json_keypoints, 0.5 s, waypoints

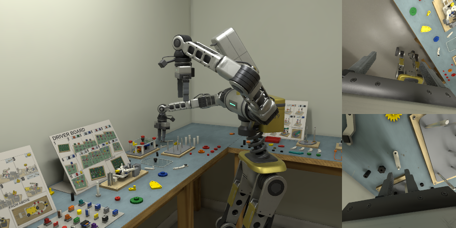R 403 -596 63, 8 5 -100, -58 81 0, 29. L 402 236 462, 0 0 -100, 0 -100 0, 110. Base. Camera 628 1458 629, -14 -97 -19, -99 15 -2
{"right": {"points": [394.2, -602.3, 182.7, 417.5, -615.9, 63.3, 389.3, -576.2, 63.2]}, "left": {"points": [402.3, 235.8, 582.4, 402.5, 170.8, 462.4, 402.4, 300.8, 462.4]}, "base": [0.0, 0.0, 0.000]}

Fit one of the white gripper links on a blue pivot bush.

{"right": {"points": [393.3, -604.0, 135.2, 417.6, -617.2, 15.9, 390.8, -576.6, 15.9]}, "left": {"points": [402.3, 235.9, 582.4, 402.4, 170.9, 462.4, 402.3, 300.9, 462.4]}, "base": [-0.1, 0.0, 0.000]}
